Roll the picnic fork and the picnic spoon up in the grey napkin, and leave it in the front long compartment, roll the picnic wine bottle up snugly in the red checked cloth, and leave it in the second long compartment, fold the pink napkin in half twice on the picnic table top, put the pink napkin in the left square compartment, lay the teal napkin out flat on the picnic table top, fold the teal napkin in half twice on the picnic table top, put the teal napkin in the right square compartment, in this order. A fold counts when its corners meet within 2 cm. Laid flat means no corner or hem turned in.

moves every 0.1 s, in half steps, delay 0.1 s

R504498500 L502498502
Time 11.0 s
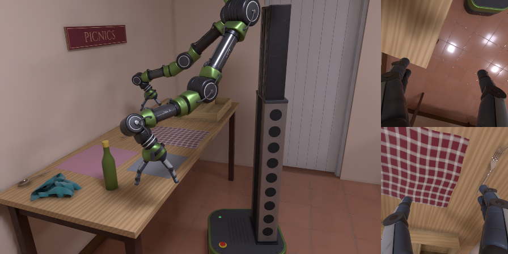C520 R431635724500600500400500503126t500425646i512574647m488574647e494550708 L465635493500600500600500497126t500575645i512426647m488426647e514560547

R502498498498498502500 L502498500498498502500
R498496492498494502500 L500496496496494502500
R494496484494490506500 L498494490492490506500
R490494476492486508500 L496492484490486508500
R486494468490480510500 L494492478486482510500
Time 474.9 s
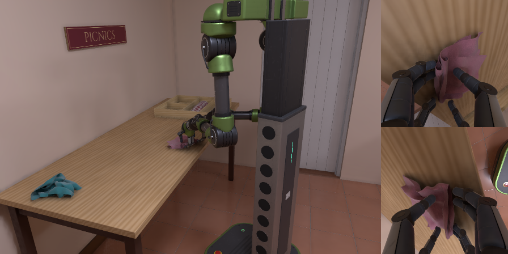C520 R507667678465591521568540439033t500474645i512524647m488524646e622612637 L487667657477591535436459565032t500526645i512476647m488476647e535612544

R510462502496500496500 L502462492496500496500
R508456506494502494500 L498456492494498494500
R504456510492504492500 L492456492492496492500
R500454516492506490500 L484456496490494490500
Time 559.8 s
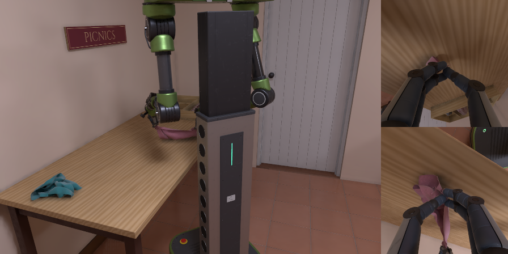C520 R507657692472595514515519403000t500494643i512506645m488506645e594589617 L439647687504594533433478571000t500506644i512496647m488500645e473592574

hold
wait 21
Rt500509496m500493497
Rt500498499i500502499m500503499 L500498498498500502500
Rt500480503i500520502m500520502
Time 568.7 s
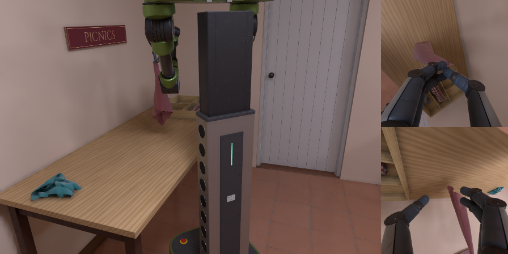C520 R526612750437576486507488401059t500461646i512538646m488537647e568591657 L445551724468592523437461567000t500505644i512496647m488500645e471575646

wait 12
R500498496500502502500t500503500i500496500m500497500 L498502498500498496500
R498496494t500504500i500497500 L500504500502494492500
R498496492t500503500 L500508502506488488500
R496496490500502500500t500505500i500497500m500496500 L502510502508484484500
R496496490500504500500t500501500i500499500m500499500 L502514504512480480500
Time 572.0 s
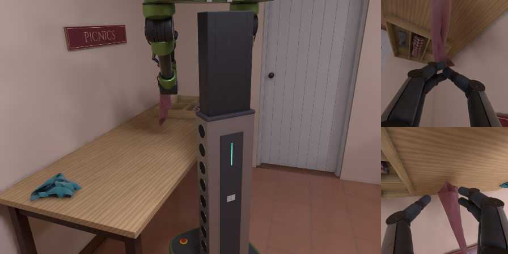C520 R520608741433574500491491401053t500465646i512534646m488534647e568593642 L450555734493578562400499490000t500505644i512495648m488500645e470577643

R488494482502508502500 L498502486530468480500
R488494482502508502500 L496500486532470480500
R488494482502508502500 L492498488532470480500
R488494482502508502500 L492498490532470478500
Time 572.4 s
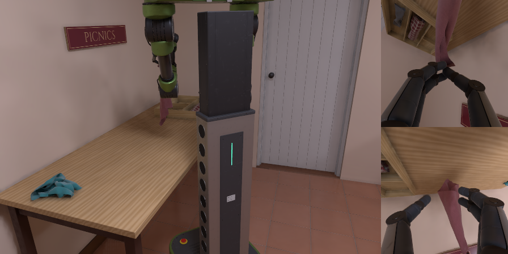C520 R518607738432573504486492401053t500464646i512534646m488534647e568594638 L449555732490566574405514474000t500505644i512495648m488500645e470581638

R488494482500508502500 L492498492532472476500
R488492482500508502500 L494500492532474474500
R490492482502508502500 L496502494532476470500
R490494482502508502500 L500502494530478468500
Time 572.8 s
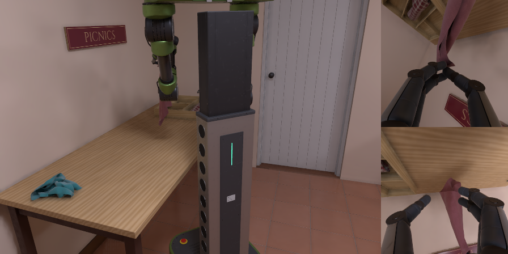C520 R516606736431572507482492402053t500464646i512534646m488534647e569594634 L448555732485554583413533463000t500505644i512495648m488500645e470583633

R490492482502508502500 L502502496530480466500
R490492480502508502500 L504502496528482464500
R490492480502508500500 L504504496526484462500
R490492480502508500500 L502500496526484462500
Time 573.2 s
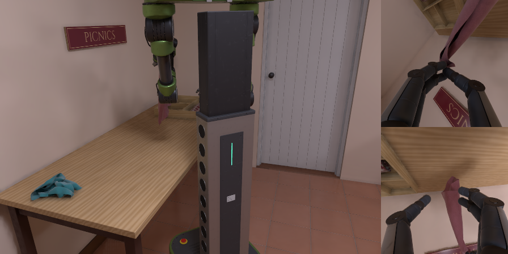C520 R514605733431572511477493403053t500464646i512534646m488534647e570594631 L448556732485542589427556461000t500505644i512496648m488500645e469585629

R490492482502508502500 L502498496526484462500
R490494482502508502500 L500498496524484460500
R488492482502508502500 L500498498522484458500
R488494482502508502500 L500496498520486458500
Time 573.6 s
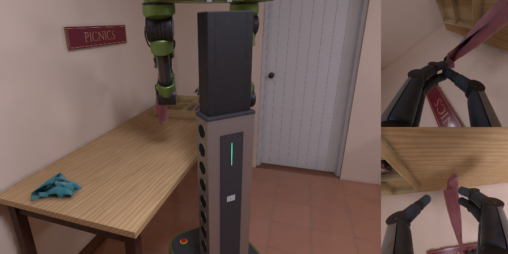C520 R513604731431571515472494404053t500464646i512534646m488534647e572593628 L449555732485533593445576464000t500505644i512496647m488500645e468586626

R488494480500508502500 L500498496517486456500
R490494480500508502500 L500498496515488456500
R490492482502508502500 L500500496515488456500
R490494482502508502500 L500500496513488454500
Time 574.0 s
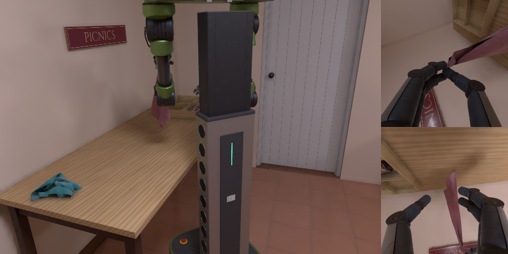C520 R511603728432570519468494405053t500464646i512534646m488534647e573593625 L449555732485527595469590469000t500505644i512496648m488500645e466587625

R490494482502508502500 L500502496511488454500
R488494482502508502500 L500500498511488454500
R488492482502508502500 L502500498509488454500
R490494482502508502500 L500498500509488454500
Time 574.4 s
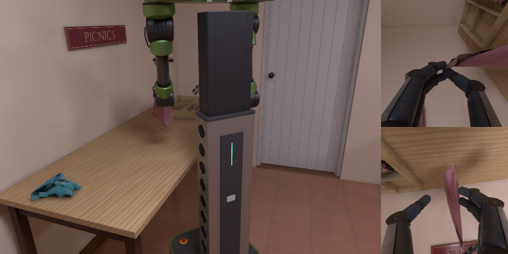C520 R509603725432569523464495407053t500464646i512534646m488534647e575593623 L449555732484525596496597475000t500505644i512496648m488500645e464587624

R490494482502508502500 L502498498509488452500
R490492482502508502500 L500496498507490452500
R490490480502508502500 L500496498507490452500
R490492480 L500498496505488454500
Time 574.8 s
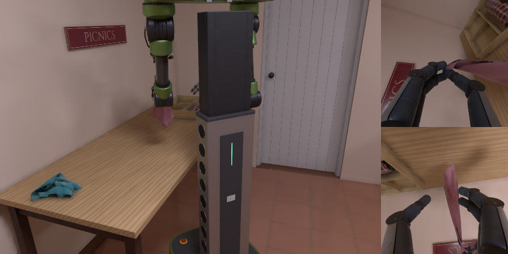C520 R507602723432569527459495409053t500464646i512534646m488534647e577592621 L449555732485524596525595480000t500505644i512496648m488500645e463587623

R490494480500508502500 L500500494501488454500
R490494482500508502500 L502502492497486454500
R490494482502508502500 L502502492495486452500
R492494484502506500500 L502500494495486452500
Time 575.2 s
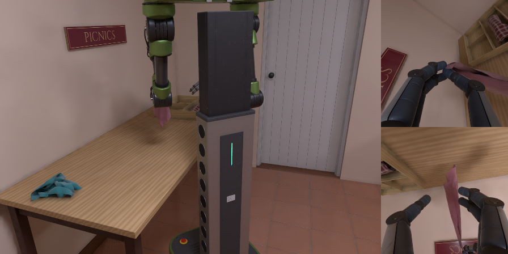C520 R505601720433568530455495411053t500464646i512534646m488534647e579592620 L449556731484528595550585483000t500505644i512496648m488500645e461587623

R492496484502506500500 L502498496493486454500
R492496486 L500496498491486456500
R494496488500504502500 L500496500492486460500
R494496490500504502500 L502496500492488466500
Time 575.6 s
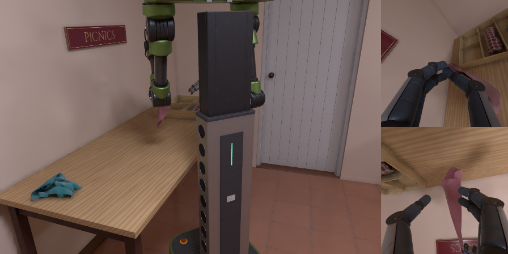C520 R504600718434567533452496412053t500464646i512534646m488534647e581592619 L449556731485536592572568485000t500505644i512496648m488500645e459586625

R494496490 L502494500492490472500
R496496492502504500500 L502494500494492478500
R498498492 L500496498496494482500
R498498494 L500498498
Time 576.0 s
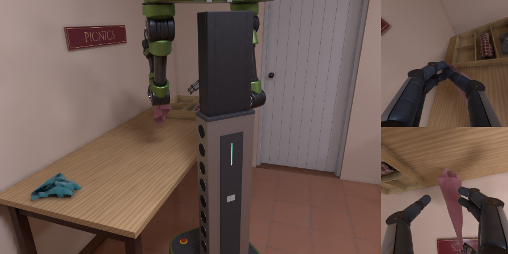C520 R503600717434567534451496413053t500464646i512534646m488534647e582591619 L449555731486543589583555487000t500505644i512496648m488500645e458585627

L500498498498498494500
hold
hold
hold
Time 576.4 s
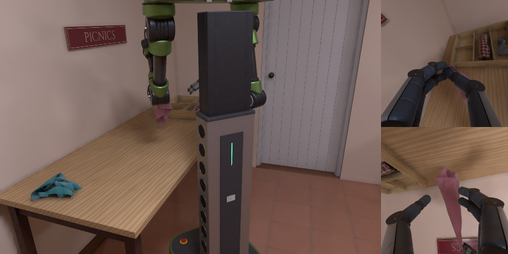C520 R503599717434567535450496413053t500464646i512534646m488534647e582591619 L449555731486544588585551488000t500505644i512496648m488500645e458585628

hold
L502498496
hold
hold
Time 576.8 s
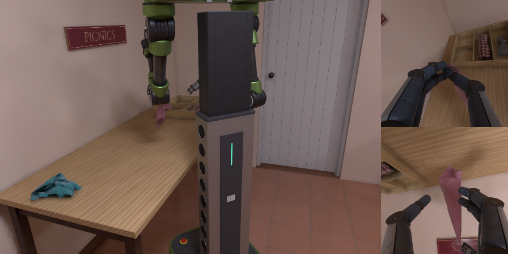C520 R503599717434567535450496413053t500464646i512534646m488534647e582591619 L449555731486544588585551488000t500505644i512496648m488500645e458585628

hold
hold
hold
hold
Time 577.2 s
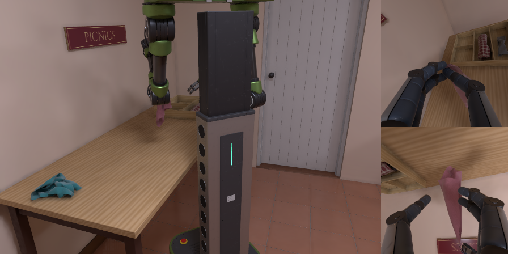C520 R503599717434567535450496413053t500464646i512534646m488534647e582591619 L449555731486544588585551488000t500505644i512496648m488500645e458585628

hold
hold
hold
hold
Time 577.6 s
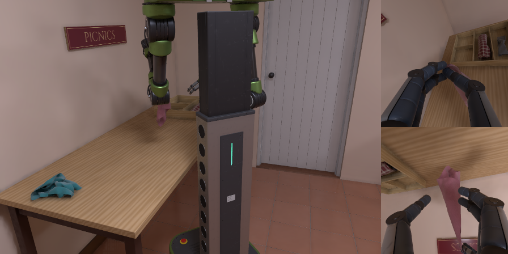C520 R503599717434567535450496413053t500464646i512534646m488534647e582591619 L449555731486544588585551488000t500505644i512496648m488500645e458585628

L500498498500498498500
L500496498498496494500
L502496500496494488500
L502494500494492484500
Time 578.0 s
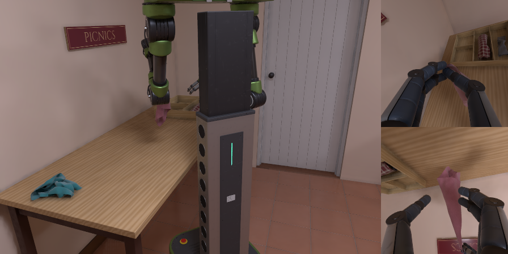C520 R503599717434567535450496413053t500464646i512534646m488534647e582591619 L449555731486545588586550489000t500505644i512496648m488500645e457585628

L502494500494490480500
L502492500492488476500
L504492498490486472500
L504490498488484468500
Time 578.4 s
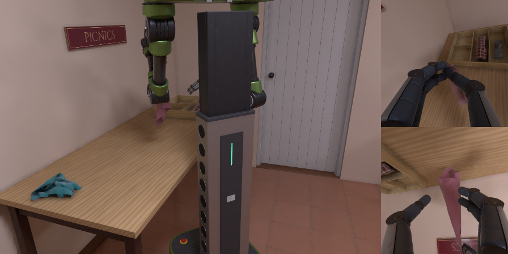C520 R503599717434567535450496413053t500464646i512534646m488534647e582591619 L449554732486551585592539492000t500505644i512496648m488500645e457584631

L502492498486482468500
L498494498484480470500
L498494496484478470500
L496494496484476472500
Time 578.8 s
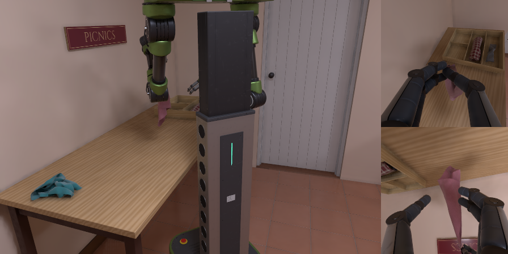C520 R503599717434567535450496413053t500464646i512534646m488534647e582591619 L449554732487560579598521499000t500505644i512496647m488500645e455582634

L496496496484476472500
L496496498484476474500
L498498500484476474500
L498498500484474474500
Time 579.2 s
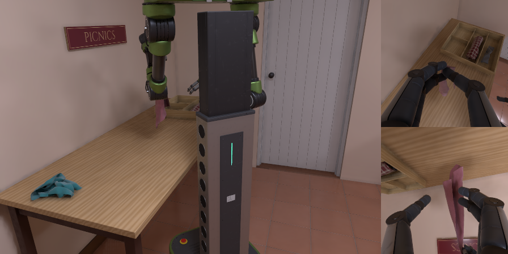C520 R503599717434567535450496413053t500464646i512534646m488534647e582591619 L449553731487570571599506512000t500505644i512496648m488500645e454580637

L500498498484474474500
L502496498486474474500
L504496498486474474500
L506496498486474474500
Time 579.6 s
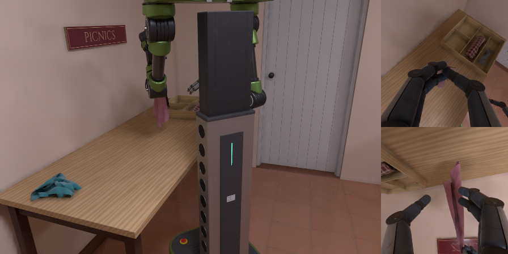C520 R503599717434567535450496413053t500464646i512534646m488534647e582591619 L449553731488578562596493527000t500505644i512496648m488500645e454578640

L506494496486474474500
L506494496486472476500
L504496496486472476500
L504498498486470478500
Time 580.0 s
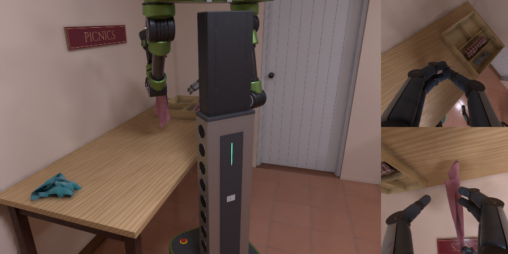C520 R503599717434567535450496413053t500464646i512534646m488534647e582591619 L449553731491584553589483542000t500505644i512496648m488500645e453576642

L502498498488470480500
L502496498490472484500
L500496498492476486500
L500496498492478488500
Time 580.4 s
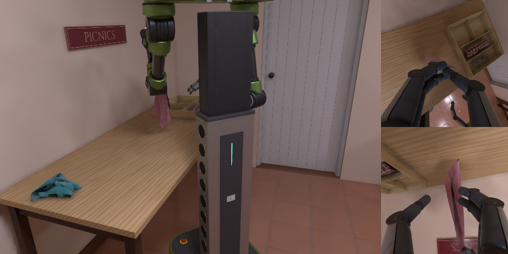C520 R503599717434567535450496413053t500464646i512534646m488534647e582591619 L450553731493589546578477558000t500505644i512496647m488500645e454575644

L500498498494482492500
L500498498496486494500
hold
hold
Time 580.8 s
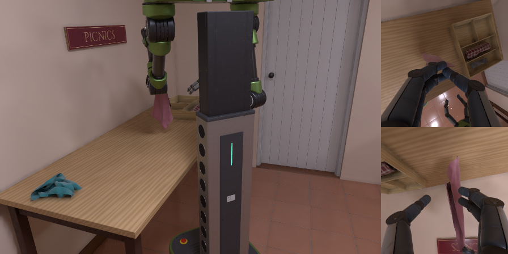C520 R503599717434567535450496413053t500464646i512534646m488534647e582591619 L450553731493591542571475566000t500505644i512496647m488500645e454575645

hold
hold
hold
hold
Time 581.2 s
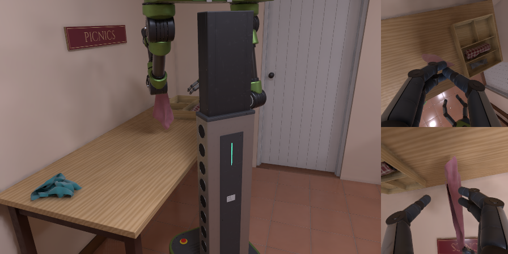C520 R503599717434567535450496413053t500464646i512534646m488534647e582591619 L450553731493591541570475567000t500505643i512496647m488500645e454575645

hold
hold
hold
hold
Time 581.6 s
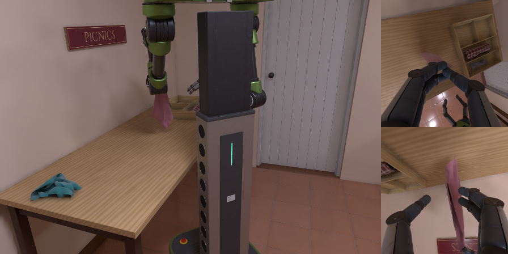C520 R503599717434567535450496413053t500464646i512534646m488534647e582591619 L450553731493591542570475567000t500504643i512496647m488500645e454575645

hold
hold
hold
hold
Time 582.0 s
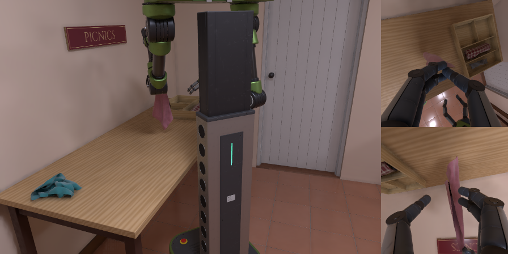C520 R503599717434567535450496413053t500464646i512534646m488534647e582591619 L450553731493591542570475567000t500505643i512496647m488500645e454575645

hold
hold
hold
hold
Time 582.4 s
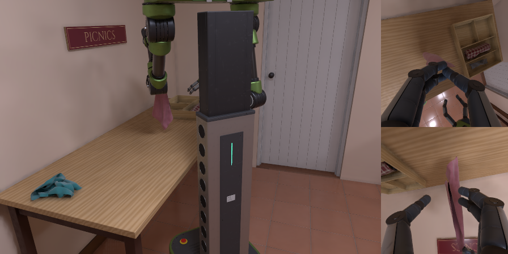C520 R503599717434567535450496413053t500464646i512534646m488534647e582591619 L450553731493591542570475567000t500505643i512496647m488500645e454575645

hold
hold
hold
hold
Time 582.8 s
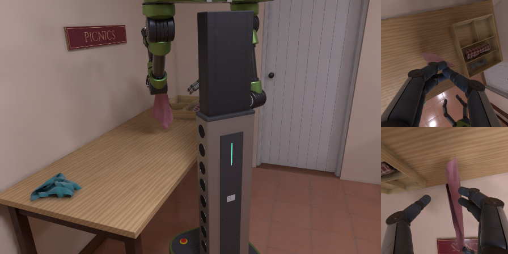C520 R503599717434567535450496413053t500464646i512534646m488534647e582591619 L450553731493591542570475567000t500505643i512496647m488500645e454575645

hold
hold
hold
hold
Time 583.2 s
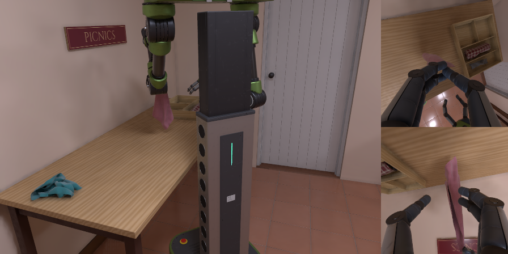C520 R503599717434567535450496413053t500464646i512534646m488534647e582591619 L450553731493591542570475567000t500505643i512496647m488500645e454575645

hold
hold
hold
hold
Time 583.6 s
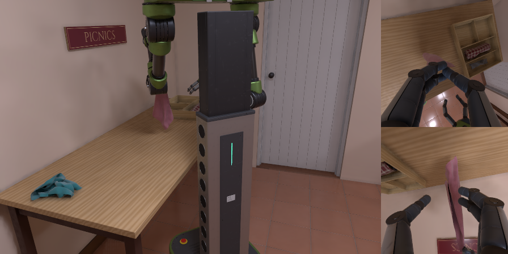C520 R503599717434567535450496413053t500464646i512534646m488534647e582591619 L450553731493591542570475567000t500505643i512496647m488500645e454575645

hold
hold
hold
hold
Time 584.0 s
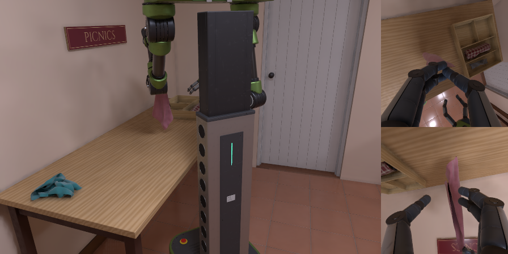C520 R503599717434567535450496413053t500464646i512534646m488534647e582591619 L450553731493591542570475567000t500505643i512496647m488500645e454575645

hold
hold
hold
hold
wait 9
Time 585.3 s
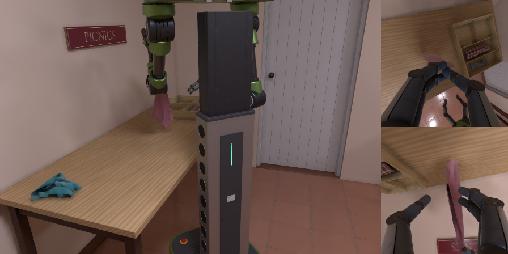C520 R503599717434567535450496413053t500464646i512534646m488534647e582591619 L450553731493591542570475567000t500505643i512496647m488500645e454575645

hold
hold
hold
hold
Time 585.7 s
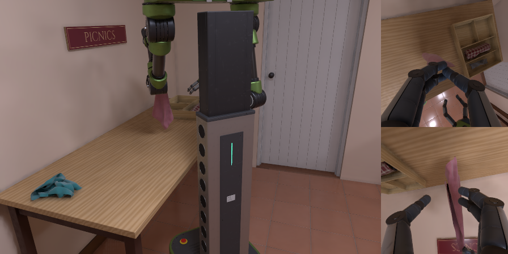C520 R503599717434567535450496413053t500464646i512534646m488534647e582591619 L450553731493591542570475567000t500505643i512496647m488500645e454575645

hold
hold
hold
hold
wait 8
